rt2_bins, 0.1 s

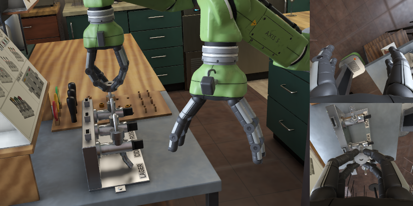R 585 45 206, 0 0 -100, -99 17 0, 8, tips 19 -12 146, 18 12 146, -18 11 146, -18 -12 146. L 422 361 168, 11 16 -98, 84 -54 0, 126, tips 18 74 147, 18 -74 147, -18 -74 147, -18 74 147. Base. Camera 607 924 501, -13 -92 -38, -98 17 -7

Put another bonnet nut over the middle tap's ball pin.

0 128 128 127 128 128 128 254 128 128 128 128 127 128 128 127 128 128 129 128 128 128 128 128 128 128 0 128 128 128 128 128 128 128 128 128 128 128 128 128 128 128
